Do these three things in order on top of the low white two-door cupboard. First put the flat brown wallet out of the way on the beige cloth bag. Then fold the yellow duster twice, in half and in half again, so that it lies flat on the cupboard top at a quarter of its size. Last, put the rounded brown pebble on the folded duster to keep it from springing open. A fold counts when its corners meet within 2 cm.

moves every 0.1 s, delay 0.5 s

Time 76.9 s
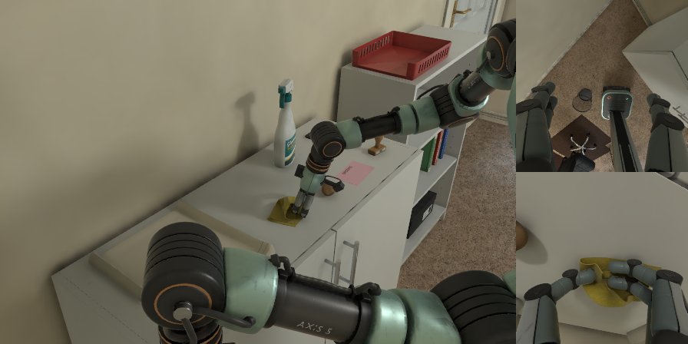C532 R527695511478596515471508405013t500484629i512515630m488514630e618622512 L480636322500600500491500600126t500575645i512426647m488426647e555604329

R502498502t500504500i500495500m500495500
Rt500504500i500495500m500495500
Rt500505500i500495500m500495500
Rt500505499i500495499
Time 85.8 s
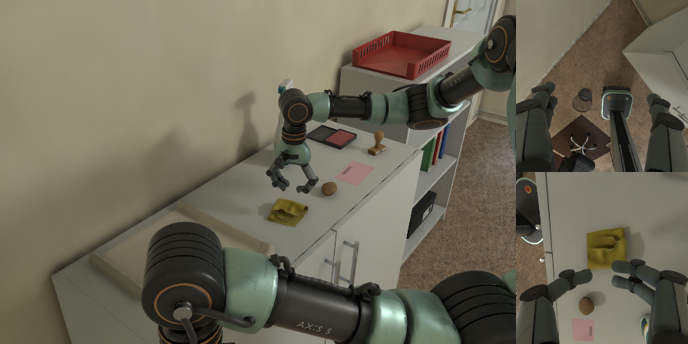C532 R520677505500600500412500547022t500480630i512519631m488519631e600622510 L480636322500600500491500600126t500575645i512426647m488426647e555604329

R500502496501481500500i500500501
R500502497502482500500t500499501
R500502497502482501500
R501503496501481501500
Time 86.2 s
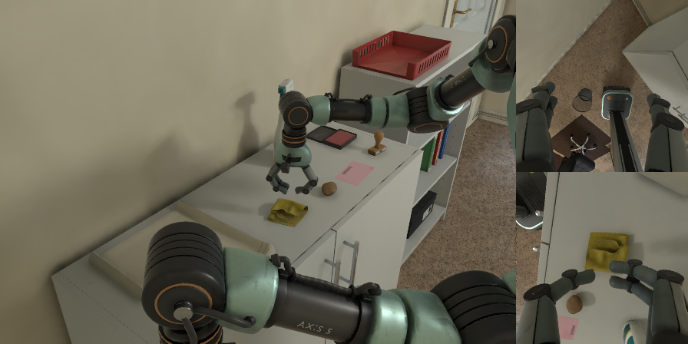C532 R520678504500600502403499526017t500483629i512517630m488517630e600623508 L480636322500600500491500600126t500575645i512426647m488426647e555604329

R500503497501481501500
R500502497502482501500
R500502497502482500500
R500503496501481500500
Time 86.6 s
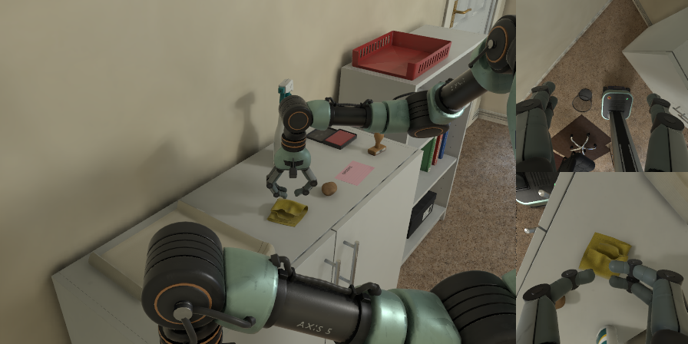C532 R519680503498600504400498494017t500482630i512517631m488517631e600625506 L480636322500600500491500600126t500575645i512426647m488426647e555604329

R500503496501481500500
R500503497501481501500
R500502497502482501500
R500502497502482501500
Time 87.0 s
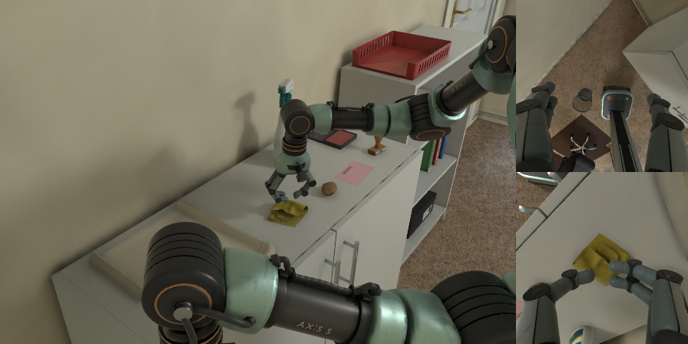C532 R519682502496600505405498470017t500482630i512517631m488517631e601626505 L480636322500600500491500600126t500575645i512426647m488426647e555604329

R500503497501482500500
R500503496501481500500
R500502496501482501500
R501503497502481501500
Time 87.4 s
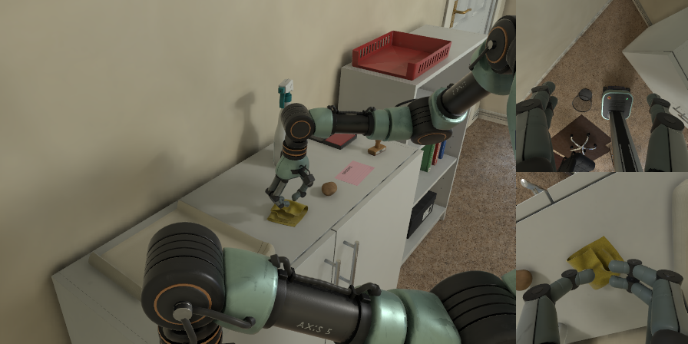C532 R518683501494600505417498445017t500482630i512517631m488517631e601628504 L480636322500600500491500600126t500575645i512426647m488426647e555604329

R501503498502481501500
R500503498501482500500
R500503497501482500500
R500504497501484501500
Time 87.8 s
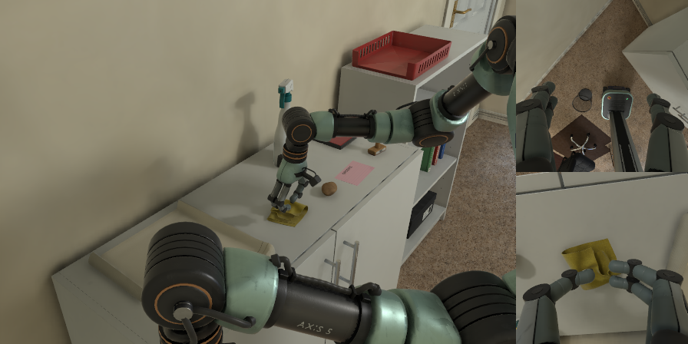C532 R517685500493600505435499424017t500482630i512517631m488517631e601629503 L480636322500600500491500600126t500575645i512426647m488426647e555604329

R501506497501487501500
R501510498501493500500
R500513498
R500512499
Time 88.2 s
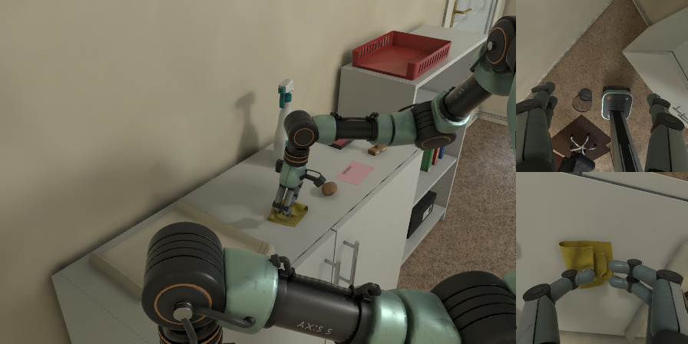C532 R517687499490599505458501409017t500482630i512517631m488517631e602630502 L480636322500600500491500600126t500575645i512426647m488426647e555604329

R501511499
R501508500
R502505500
R502502499
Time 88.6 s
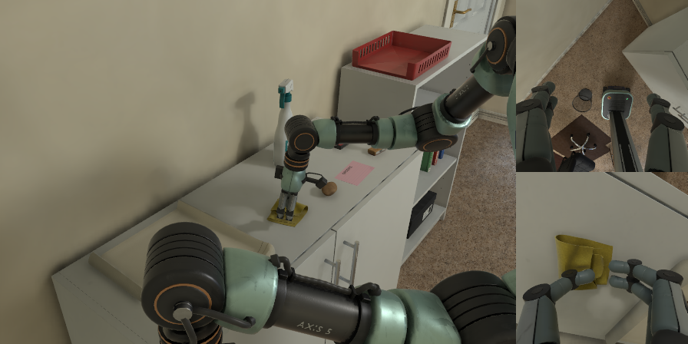C532 R517690498489599505476502403017t500482630i512517631m488517631e603631500 L480636322500600500491500600126t500575645i512426647m488426647e555604329

hold
hold
R501498500t500505500i500495500m500495500
R501497501
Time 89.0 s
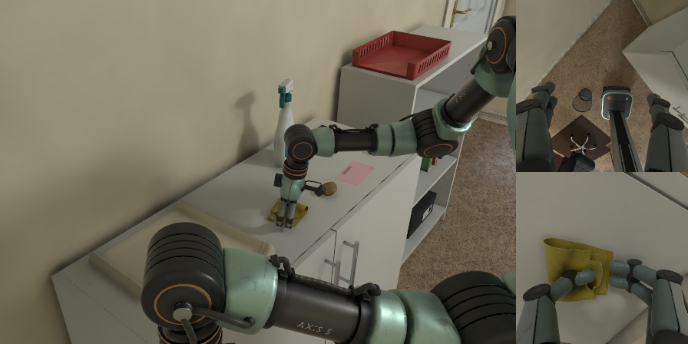C532 R516695498489599505476502403017t500482630i512517631m488517631e603633498 L480636322500600500491500600126t500575645i512426647m488426647e555604329

R501497502t500505500i500495500m500494500
R502499502t500504500i500495500m500494500
R502499502t500503500i500495500m500494500
R502499502t500503500i500495500m500494500
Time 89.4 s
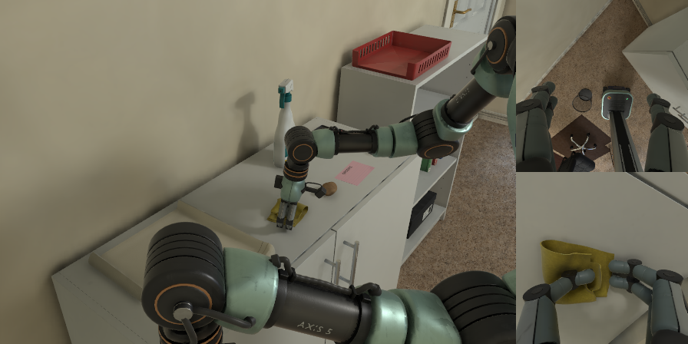C532 R517696498489599505476502403017t500482630i512516631m488517631e603633497 L480636322500600500491500600126t500575645i512426647m488426647e555604329

R501498502t500504500i500494500m500494500
Rt500504500i500494500m500494500
R501499501t500505499i500494499m500495499
R502499502t500505499
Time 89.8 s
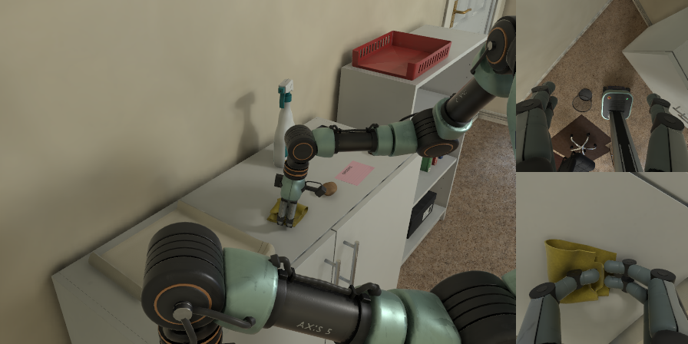C532 R517696498489599505476502403004t500488630i512510631m488509631e603633498 L480636322500600500491500600126t500575645i512426647m488426647e555604329

Rt500502498i500498498
Rt500504497i500496498m500495497
hold
Ri500496498
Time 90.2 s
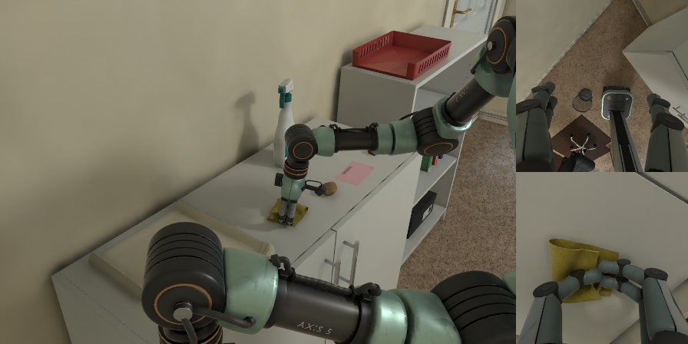C532 R517696499489599505476502403000t500492630i512504632m488504632e603632499 L480636322500600500491500600126t500575645i512426647m488426647e555604329

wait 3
R501497497502500499500
R501495495504500498500
R501494493507500497500
R502495492509499496500
R502497492509498495500
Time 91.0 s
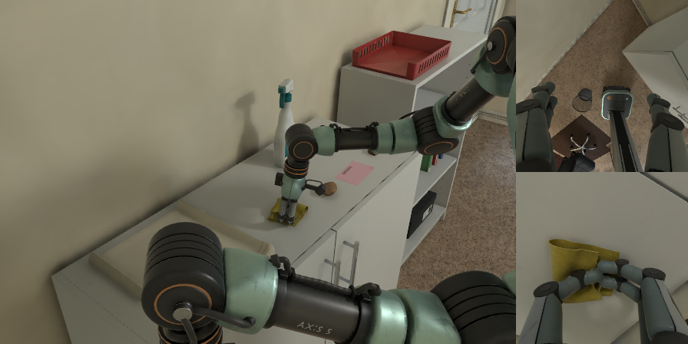C532 R517696500489599505476502403000t500492630i512503631m488503632e603632499 L480636322500600500491500600126t500575645i512426647m488426647e555604329

R501498493509499495500
R502498495506499497500
hold
hold
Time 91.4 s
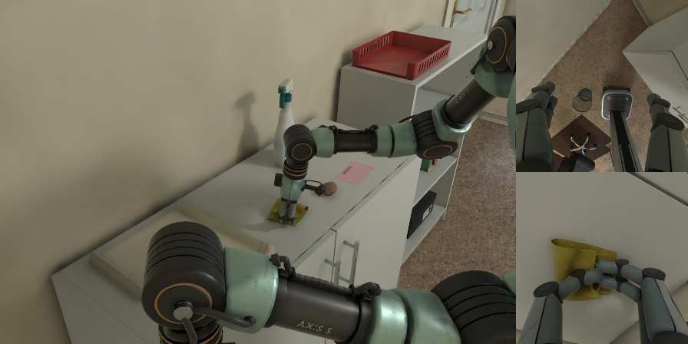C532 R517695499492599510476508403000t500492630i512503631m488503632e602634496 L480636322500600500491500600126t500575645i512426647m488426647e555604329

hold
hold
R500500500
hold
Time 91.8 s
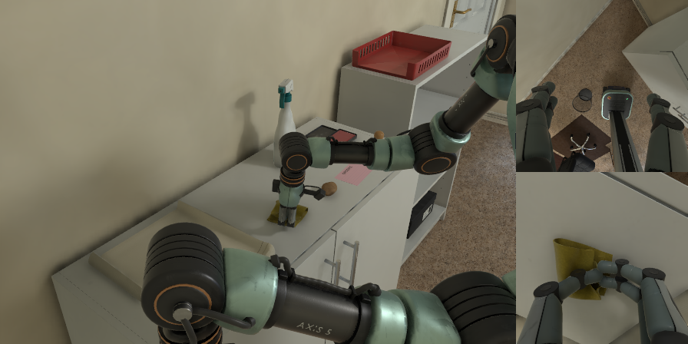C532 R517694496498598521478520405000t500492630i512503631m488503632e599638488 L480636322500600500491500600126t500575645i512426647m488426647e555604329

hold
R501499500
hold
hold
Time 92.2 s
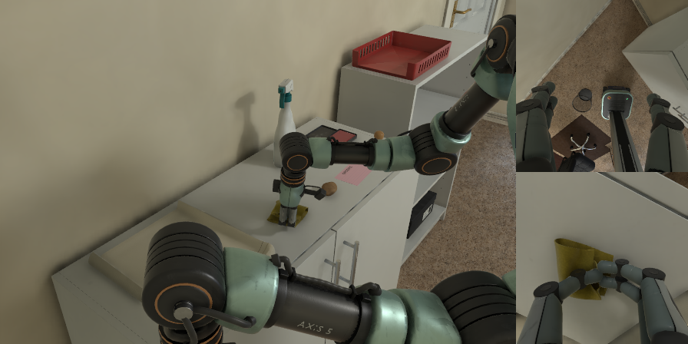C532 R518694496498598522479521404000t500492630i512503631m488503632e599638487 L480636322500600500491500600126t500575645i512426647m488426647e555604329

hold
hold
hold
hold
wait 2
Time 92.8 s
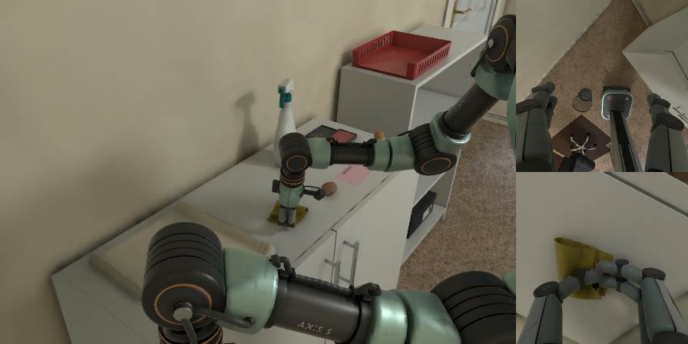C532 R517694496498598522479521404000t500492630i512503631m488503632e599638487 L480636322500600500491500600126t500575645i512426647m488426647e555604329

hold
R501499498495500501500
R501499497491500502500t500501498i500501499m500499498
R501499496t500494499i500509499m500508499
R501500496t500490500i500514499m500514499
R501500495t500490501i500513500m500514500
R500500494t500494500
R500499494
R501500496499500500500
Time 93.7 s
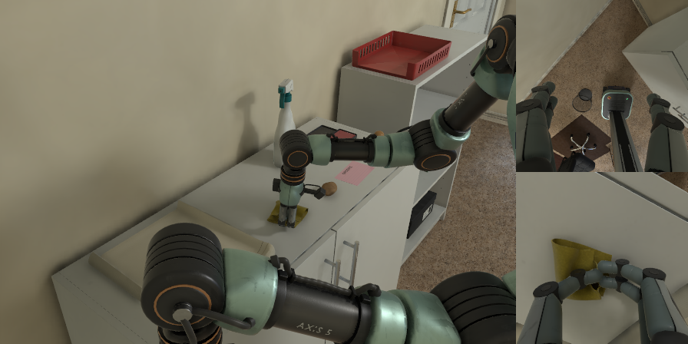C532 R517694495496599514479513403000t500491629i512505631m488504631e600636491 L480636322500600500491500600126t500575645i512426647m488426647e555604329

R502501497494499500500
R502502498489499500500
R502501498488499500500
R501500497491500500500
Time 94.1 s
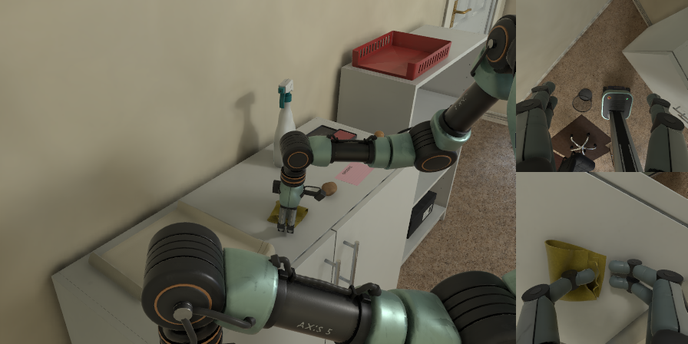C532 R517695493496599514479513403018t500482630i512517631m488517631e600637489 L480636322500600500491500600126t500575645i512426647m488426647e555604329

R501499495494500500500
R500497494
R500492495
R501486498
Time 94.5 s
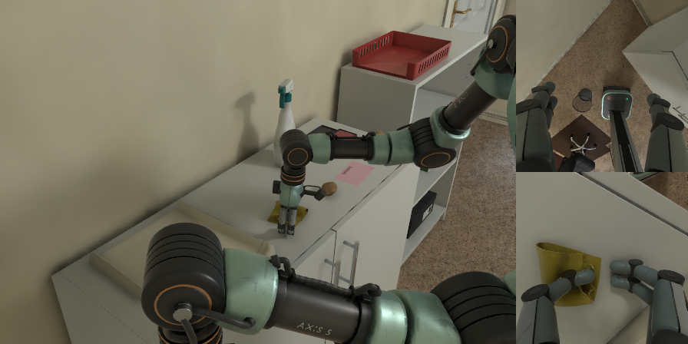C532 R517696492496600503479503402019t500481629i512518631m488518631e600636491 L480636322500600500491500600126t500575645i512426647m488426647e555604329

R501480503500502501500
R502478508501504501500
R502479516502507501500
R503484522503510501500
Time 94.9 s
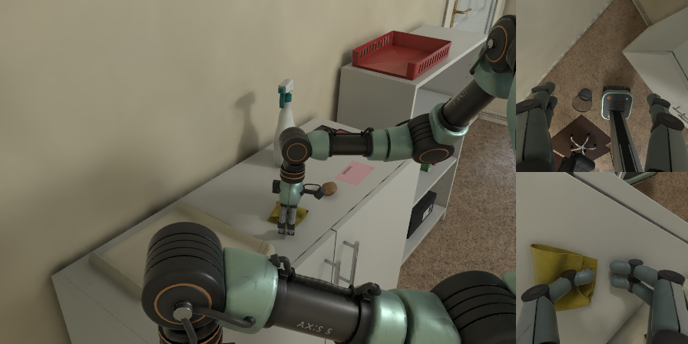C532 R517695490496600496480495402019t500481629i512518631m488518631e600635494 L480636322500600500491500600126t500575645i512426647m488426647e555604329

R502488522503510501500
R502490517503508501500
R501493510502505500500
hold
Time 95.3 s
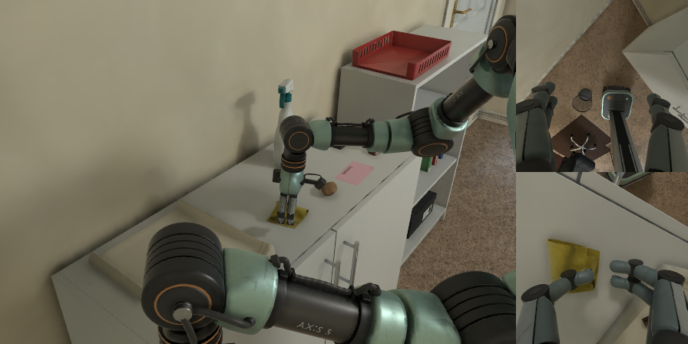C532 R517688492495600497476496403019t500481629i512518631m488518631e600632498 L480636322500600500491500600126t500575645i512426647m488426647e555604329

hold
hold
hold
hold
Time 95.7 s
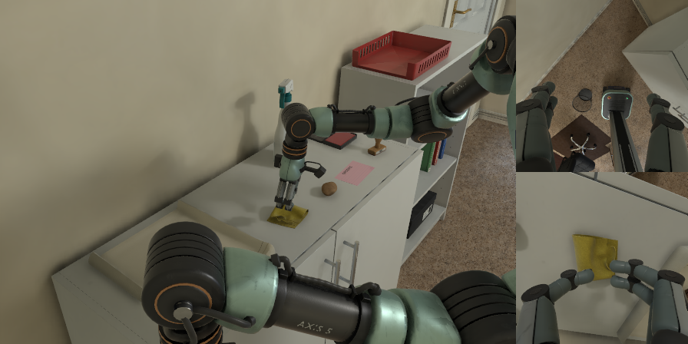C532 R518683501493600503463500407019t500481629i512518631m488518631e601627505 L480636322500600500491500600126t500575645i512426647m488426647e555604329

R502498498
hold
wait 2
R503501499500495500500t500501500i500499500m500498500
R505502498501490500500
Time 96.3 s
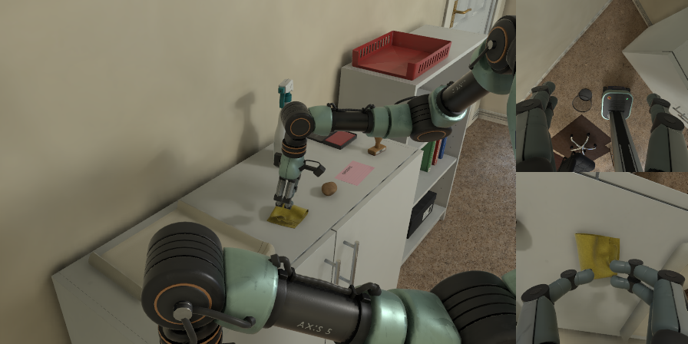C532 R517683501494600503463500407019t500481629i512518631m488518631e601627505 L480636322500600500491500600126t500575645i512426647m488426647e555604329

R506503497501486500500
R507504496501484500500
R507505495501483500500
R507504495501483500500
R507504496501482500500
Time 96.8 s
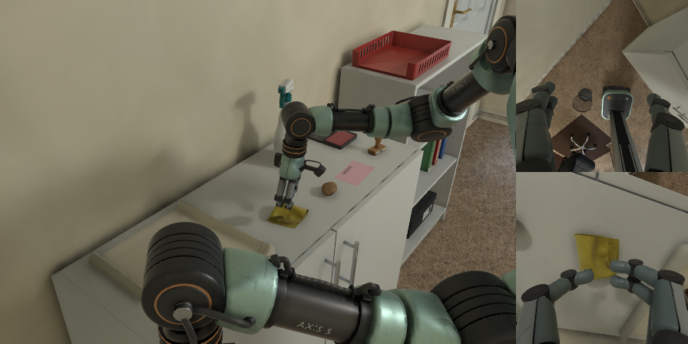C532 R518683501494600502465500406019t500481629i512518631m488518631e601627505 L480636322500600500491500600126t500575645i512426647m488426647e555604329

R507504496502482499500
R507505496502483499500
R507505496501484500500
R506505497501484500500
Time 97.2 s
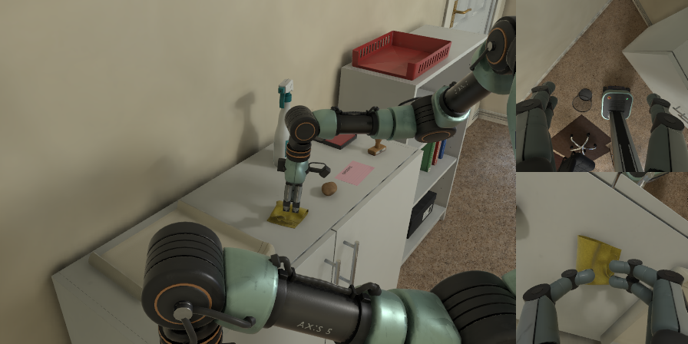C532 R520685499494600503487502401017t500482629i512517631m488516631e604627505 L480636322500600500491500600126t500575645i512426647m488426647e555604329

R505506497501485500500
R504509497501491500500
R504511498
R502511499
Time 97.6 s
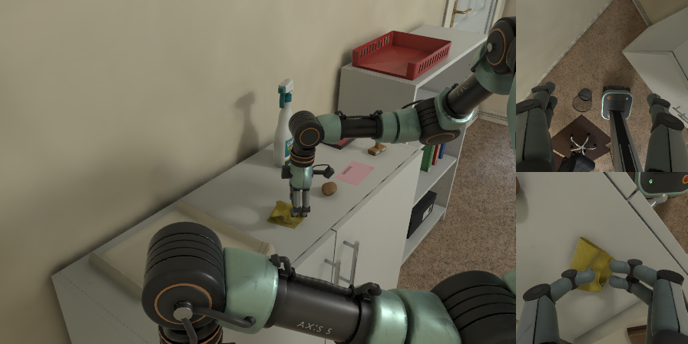C532 R523688498494600503513504401017t500482629i512517631m488516631e606628504 L480636322500600500491500600126t500575645i512426647m488426647e555604329

R501509500
R501507500
R501505499
R501502499
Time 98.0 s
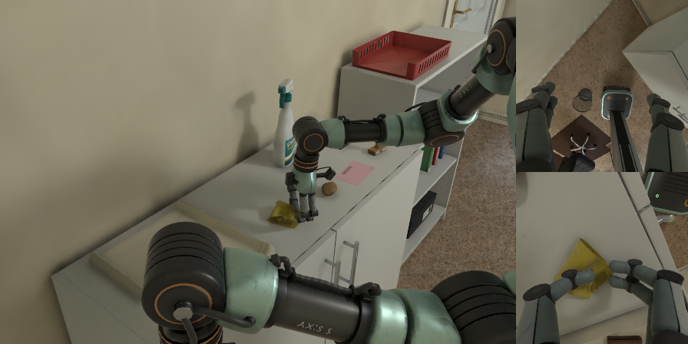C532 R524691497493600503532505406017t500482629i512517631m488516631e608630503 L480636322500600500491500600126t500575645i512426647m488426647e555604329

hold
hold
R501499500501500500500t500504500i500495500m500495500
R501499501502500501500
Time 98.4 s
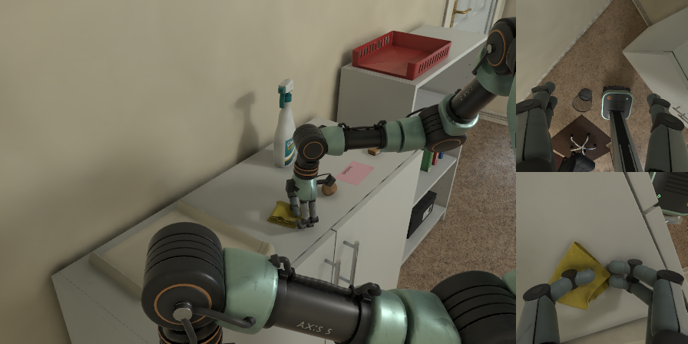C532 R525695497493600503533505406017t500482629i512517631m488516631e608631501 L480636322500600500491500600126t500575645i512426647m488426647e555604329

R501499501502500501500t500504500i500495500m500495500
R501500501t500504500i500495500m500495500
R501499501i500495500m500495500
R500499501t500504500i500495500m500495500
R500499501t500504500i500495500m500495500
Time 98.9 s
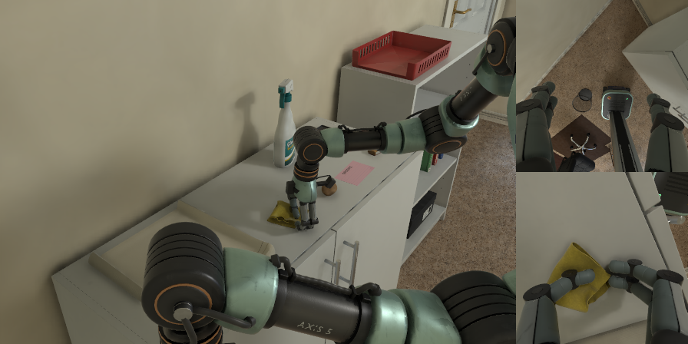C532 R525696497493600504532506406015t500483629i512516631m488515631e608632500 L480636322500600500491500600126t500575645i512426647m488426647e555604329

R501498501t500504500i500495500m500495500
R501498501t500504500i500495500m500494500
R501498501t500504500i500495500m500495499
Rt500503500
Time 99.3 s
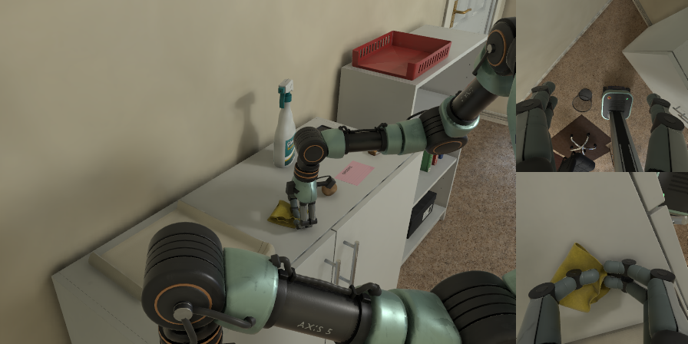C532 R524696497493600506532508406004t500488630i512509631m488509631e608632500 L480636322500600500491500600126t500575645i512426647m488426647e555604329

Rt500503497i500498498m500496497
R501499500t500505496i500496497m500494496
hold
hold
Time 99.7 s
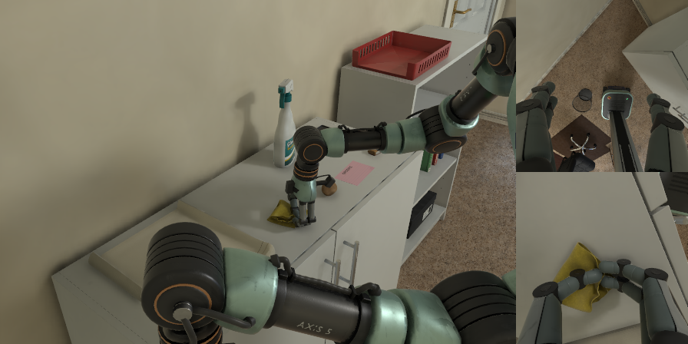C532 R524696498493600506532508406000t500492630i512504631m488505632e608632501 L480636322500600500491500600126t500575645i512426647m488426647e555604329

Ri500497498
R501498499
R500496498501502500500
R500494498502504501500
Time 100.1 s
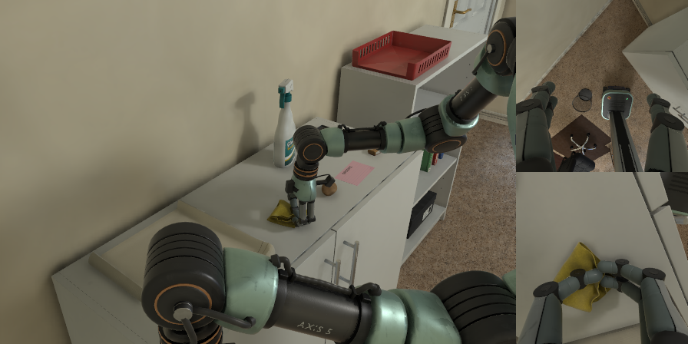C532 R524696498493600506532508406000t500492630i512502631m488504632e608632501 L480636322500600500491500600126t500575645i512426647m488426647e555604329

R500493497502504501500
R501494497
R501496498501501500500
hold
hold
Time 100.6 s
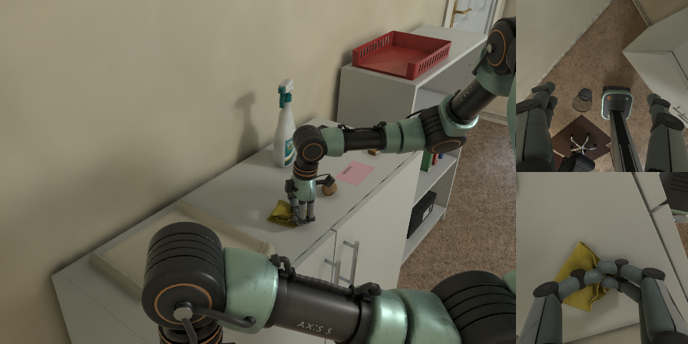C532 R524695498493600507531509405000t500492630i512502631m488504632e608632500 L480636322500600500491500600126t500575645i512426647m488426647e555604329

R498499497501502501500
R496499495501504501500
R495499495502505501500
R495499495503505500500
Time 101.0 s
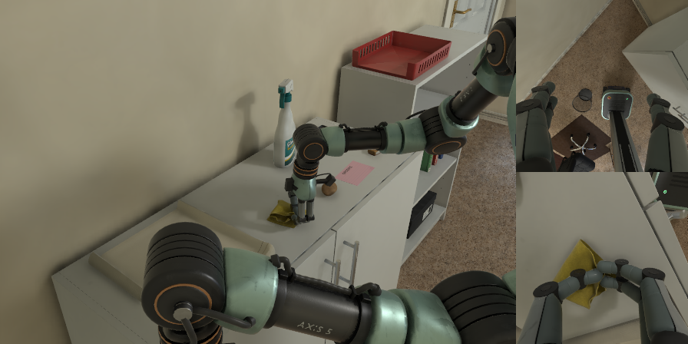C532 R524694497492599509527511404000t500492630i512502631m488504632e608632500 L480636322500600500491500600126t500575645i512426647m488426647e555604329

R498499496502503500500
hold
hold
hold
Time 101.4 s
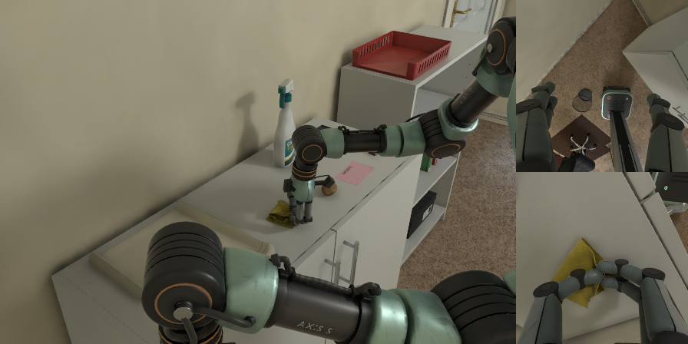C532 R522694496492599510524512404000t500492630i512502631m488504632e607633498 L480636322500600500491500600126t500575645i512426647m488426647e555604329

hold
R501501499497500499500
R501503499493500498500
R501504499492500497500
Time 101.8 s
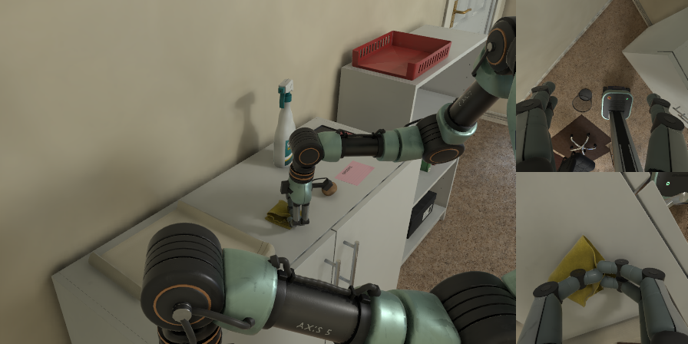C532 R521694495492599513520514403000t500492630i512502631m488504632e605635495 L480636322500600500491500600126t500575645i512426647m488426647e555604329

R501503500493499497500
R501501500495499498500
R501499499498500500500
R502499499
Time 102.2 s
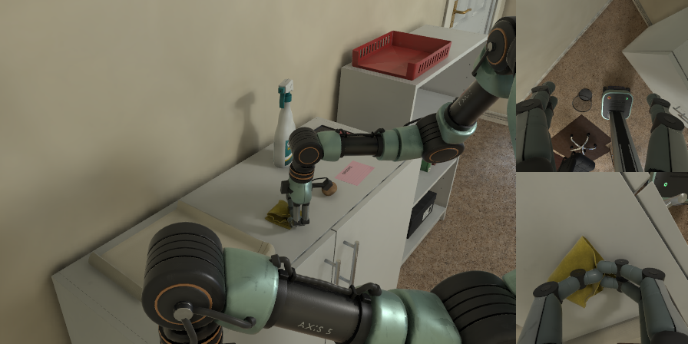C532 R521694495493599510520511403000t500492630i512502631m488504632e605635495 L480636322500600500491500600126t500575645i512426647m488426647e555604329

hold
hold
hold
R501499498t500503498i500499499m500496498
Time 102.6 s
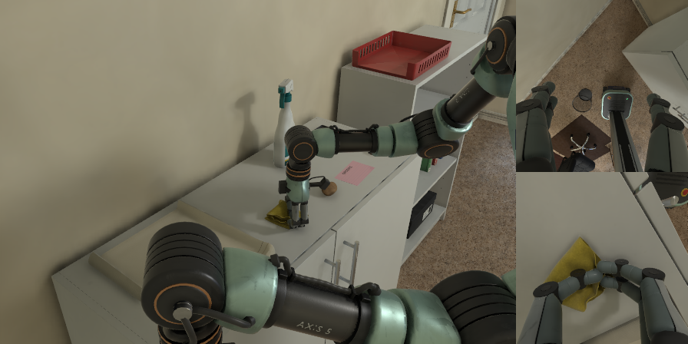C532 R521696495497600501521501402000t500492630i512502631m488504632e603633497 L480636322500600500491500600126t500575645i512426647m488426647e555604329

R501499496t500497499i500506500m500504499
R502499496t500490500i500514500m500512499
R502499496t500488501i500514500m500514499
R502499496t500491501i500512500m500512500
R502499496t500496500i500506500m500506500
